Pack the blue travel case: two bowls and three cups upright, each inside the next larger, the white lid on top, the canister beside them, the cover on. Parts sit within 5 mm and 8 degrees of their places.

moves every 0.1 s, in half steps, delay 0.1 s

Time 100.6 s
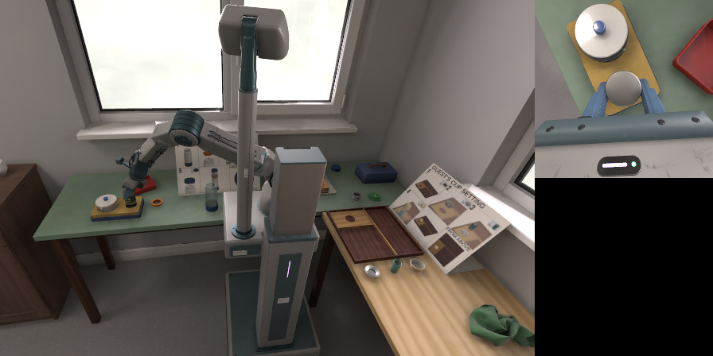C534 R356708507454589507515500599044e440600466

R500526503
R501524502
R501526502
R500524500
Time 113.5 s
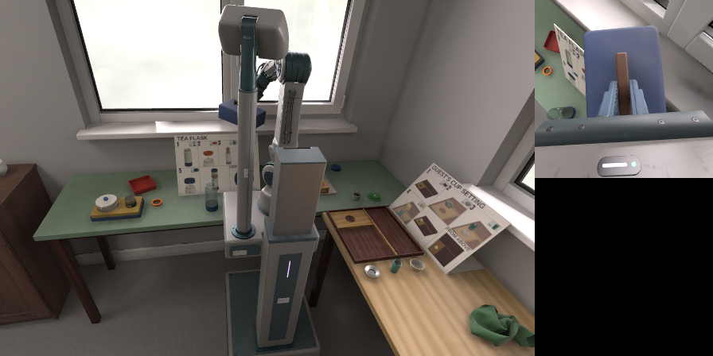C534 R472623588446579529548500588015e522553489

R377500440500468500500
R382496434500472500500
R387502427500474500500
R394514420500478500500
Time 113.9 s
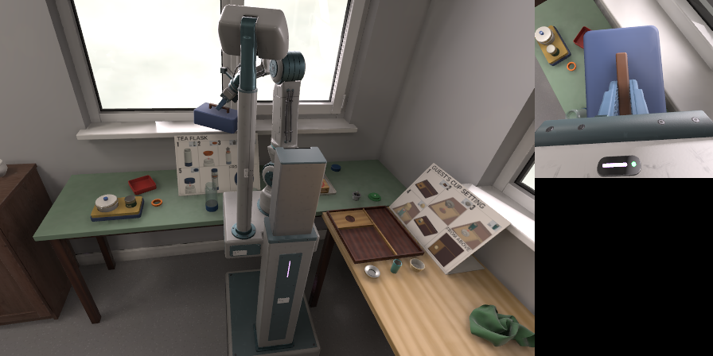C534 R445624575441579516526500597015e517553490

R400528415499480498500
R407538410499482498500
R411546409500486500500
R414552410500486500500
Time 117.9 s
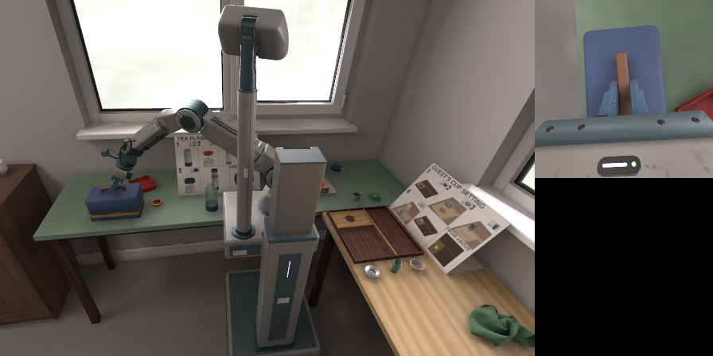C534 R340699505449585485481505598015e440600493

R506520495509498506500
R503516500
R501510502
R501504502
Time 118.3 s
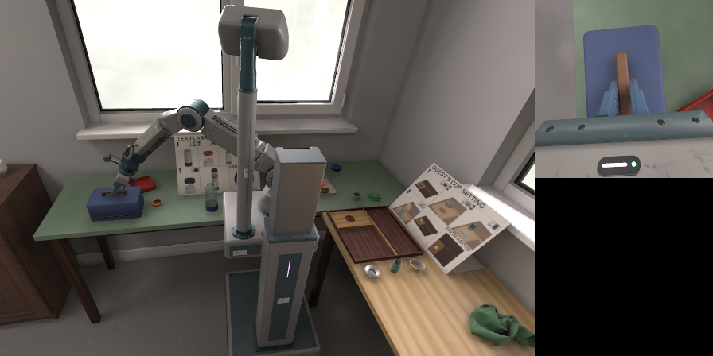C534 R341703504446583489480500598015e440599494

hold
hold
R503500500502500499525
hold
R502498499
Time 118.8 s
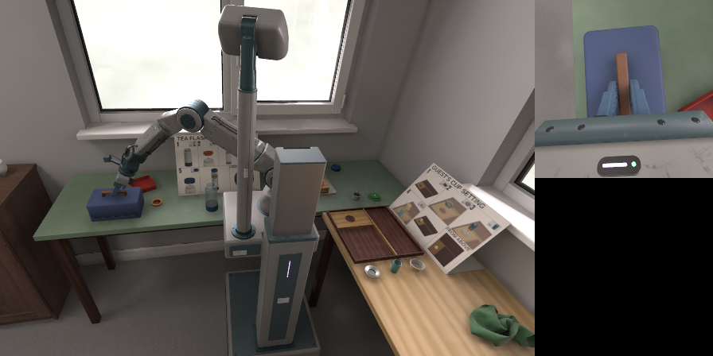C534 R341703504446583489480500598033e440600494

hold
R503486500
R506464501
R515440504
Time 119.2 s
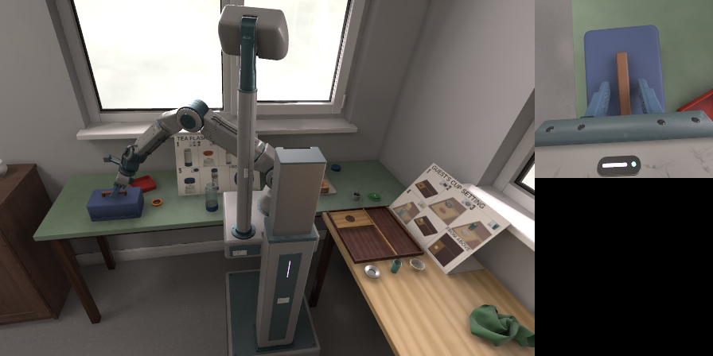C534 R341702504446584489480500598040e440599493

R529422505
R546418508
R561428511
R562446513
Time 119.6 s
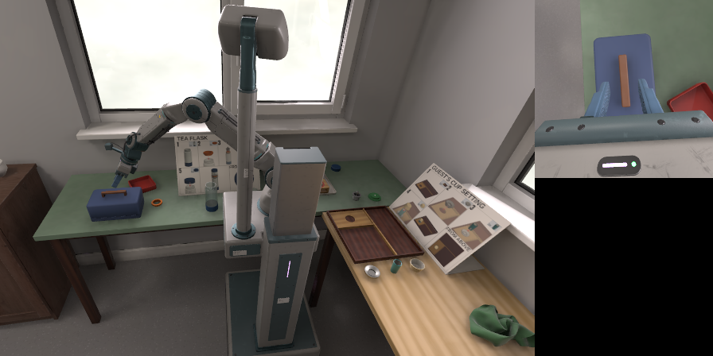C534 R347687505446583489480499598040e448587491

R550462510
R532480506499500498500
R514494502
hold
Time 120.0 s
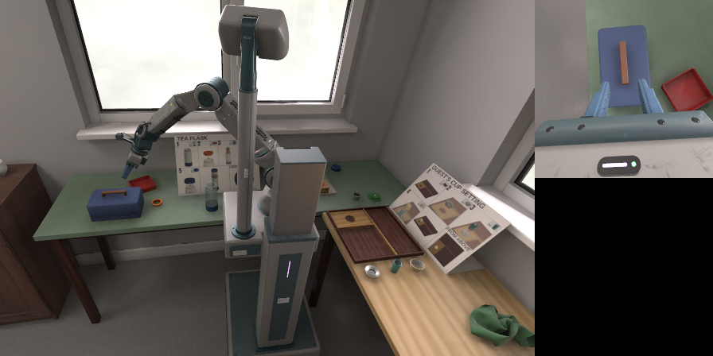C534 R358678507446583489480500598040e457578492

R500500500
hold
hold
hold
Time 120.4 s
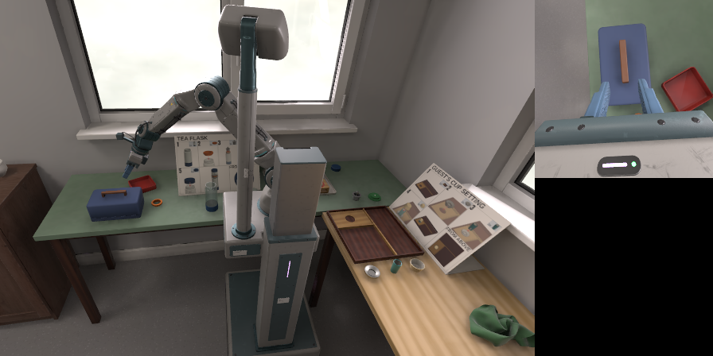C534 R358678507446584489480500598040e457577491

hold
hold
hold
hold
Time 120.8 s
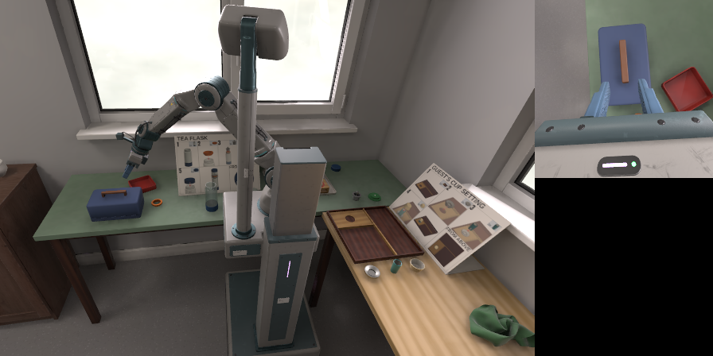C534 R358678507446584489480500598040e457577491

hold
hold
hold
hold
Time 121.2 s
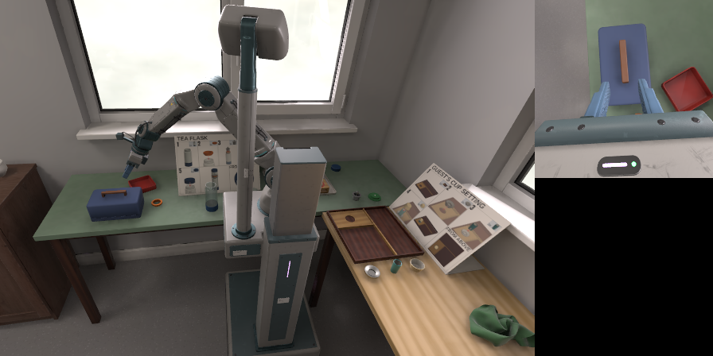C534 R358678507446584489480500598040e457577491

done
